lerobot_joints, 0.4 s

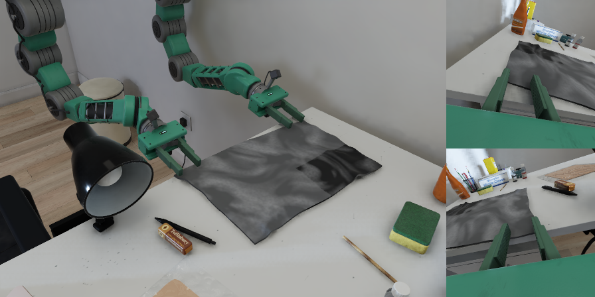R joints -11 -24 46 89 151 38 9, 626 -164 754, 98 0 -19, 0 -100 0, 42. L joints -7 -18 45 83 157 37 3, 656 180 754, 98 -1 -19, -1 -100 0, 40. Torso joints 86. Base. Camera 1179 -544 1290, -61 53 -58, 65 76 0
{"right_j1.pos": -10.6, "right_j2.pos": -24.0, "right_j3.pos": 45.5, "right_j4.pos": 88.9, "right_j5.pos": 150.8, "right_j6.pos": 38.4, "right_j7.pos": 8.6, "right_grip.pos": 40, "left_j1.pos": -7.4, "left_j2.pos": -18.3, "left_j3.pos": 45.0, "left_j4.pos": 83.2, "left_j5.pos": 157.4, "left_j6.pos": 36.8, "left_j7.pos": 3.3, "left_grip.pos": 39, "t1.pos": 85.6, "forward.pos": 0.0, "left.pos": 0.0, "turn_left.pos": 0.0}

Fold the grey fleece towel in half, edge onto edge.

{"right_j1.pos": -10.5, "right_j2.pos": -24.3, "right_j3.pos": 45.7, "right_j4.pos": 88.8, "right_j5.pos": 151.2, "right_j6.pos": 39.5, "right_j7.pos": 7.7, "right_grip.pos": 25, "left_j1.pos": -7.7, "left_j2.pos": -18.5, "left_j3.pos": 44.8, "left_j4.pos": 83.2, "left_j5.pos": 156.0, "left_j6.pos": 37.3, "left_j7.pos": 4.3, "left_grip.pos": 24, "t1.pos": 84.8, "forward.pos": 0.1, "left.pos": 0.0, "turn_left.pos": 0.0}
